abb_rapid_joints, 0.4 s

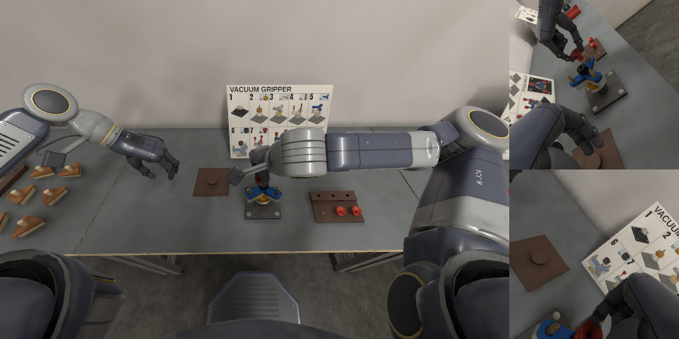R joints 28 95 -80 124 64 -85 74, 383 -14 192, 0 -1 -100, 92 39 0, 9, tips 15 30 124, 15 62 125, 6 45 62, -10 42 56, -22 42 51. L joints 77 90 -78 99 124 -84 -61, 390 264 201, 0 0 -100, -9 100 0, 35, tips 16 -22 125, 24 -72 126, 7 -72 125, -10 -40 66, -21 -39 60. Torso joints 552. Base. Head 0 52. Camera 109 2 586, 61 0 -79, 0 -100 0
T_ROB_R: MoveAbsJ [27.7,95.3,-80.4,123.6,63.9,-84.7,73.8], vmax, fine, tool0;
T_ROB_R: g_MoveTo 9.1;
T_ROB_R: Set_thumb [15.4,29.7,124.1];
T_ROB_R: Set_index [15.3,62.3,125.1];
T_ROB_R: Set_middle [6.4,45.3,62.3];
T_ROB_R: Set_ring [-10.3,41.8,55.9];
T_ROB_R: Set_little [-22.1,42.2,50.9];
T_ROB_L: MoveAbsJ [77.1,90.2,-78.0,99.3,124.3,-83.7,-60.9], vmax, fine, tool0;
T_ROB_L: g_MoveTo 35.1;
T_ROB_L: Set_thumb [15.5,-21.7,124.7];
T_ROB_L: Set_index [23.6,-71.9,125.6];
T_ROB_L: Set_middle [6.7,-71.6,125.1];
T_ROB_L: Set_ring [-10.0,-40.3,66.0];
T_ROB_L: Set_little [-21.5,-39.0,59.5];
Set_torso [552.2];
Set_base [0.0,0.0,0.0];
Set_head [0.0,52.0];

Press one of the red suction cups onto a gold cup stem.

T_ROB_R: MoveAbsJ [20.8,93.6,-84.3,121.2,59.5,-85.3,78.2], vmax, fine, tool0;
T_ROB_R: g_MoveTo 0.0;
T_ROB_R: Set_thumb [17.2,48.1,118.4];
T_ROB_R: Set_index [18.3,43.6,118.3];
T_ROB_R: Set_middle [6.3,45.3,62.2];
T_ROB_R: Set_ring [-10.5,42.0,55.8];
T_ROB_R: Set_little [-21.5,41.4,51.2];
T_ROB_L: g_MoveTo 35.3;
T_ROB_L: Set_thumb [15.4,-21.6,124.7];
T_ROB_L: Set_index [23.8,-71.4,125.6];
T_ROB_L: Set_middle [6.2,-71.7,125.1];
T_ROB_L: Set_ring [-10.0,-40.3,65.5];
T_ROB_L: Set_little [-21.2,-39.0,59.7];
Set_base [0.1,0.0,0.0];
